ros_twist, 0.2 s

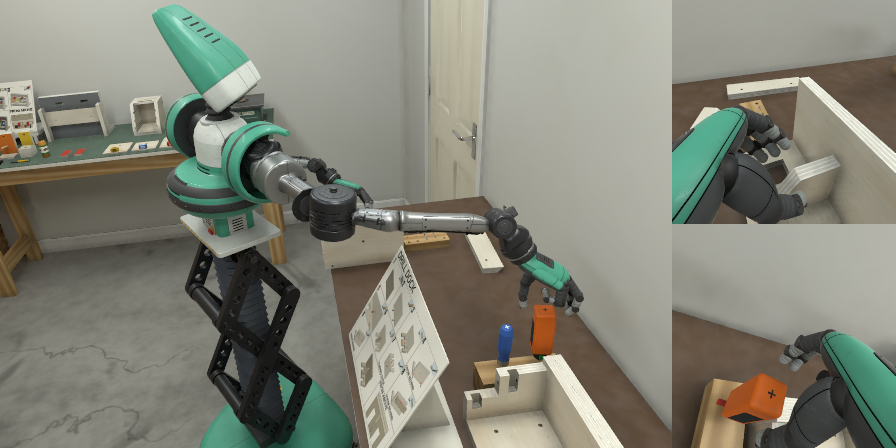R 327 -801 241, -1 -1 -100, 62 -79 1, 74, tips 15 2 124, 23 91 126, 7 91 126, -10 40 66, -22 39 60. L 399 -33 137, -28 -59 -75, -82 55 -13, 47, tips 15 -16 124, 21 -78 126, 4 -78 125, -13 -78 121, -27 -80 109. Base. Camera -518 -1338 971, 47 74 -48, 82 -57 -8

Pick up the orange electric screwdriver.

right_twist: {linear: {x: -0.002, y: 0.002, z: -0.037}, angular: {x: 0.00, y: 0.00, z: 0.00}}
right_gripper: {position: 0.075}
right_thumb: {thumb_x: 0.000, thumb_y: 0.000, thumb_z: 0.000}
right_index: {index_x: 0.000, index_y: 0.000, index_z: 0.000}
right_middle: {middle_x: 0.000, middle_y: 0.000, middle_z: 0.000}
right_ring: {ring_x: 0.000, ring_y: 0.000, ring_z: 0.000}
right_little: {little_x: 0.000, little_y: 0.000, little_z: 0.000}
left_twist: {linear: {x: 0.000, y: 0.000, z: 0.000}, angular: {x: 0.00, y: 0.00, z: 0.00}}
left_gripper: {position: 0.048}
left_thumb: {thumb_x: 0.000, thumb_y: 0.000, thumb_z: 0.000}
left_index: {index_x: 0.000, index_y: 0.000, index_z: 0.000}
left_middle: {middle_x: 0.000, middle_y: 0.000, middle_z: 0.000}
left_ring: {ring_x: 0.000, ring_y: 0.000, ring_z: 0.000}
left_little: {little_x: 0.000, little_y: 0.000, little_z: 0.000}
cmd_vel: {linear: {x: 0.000, y: 0.000}, angular: {z: 0.00}}
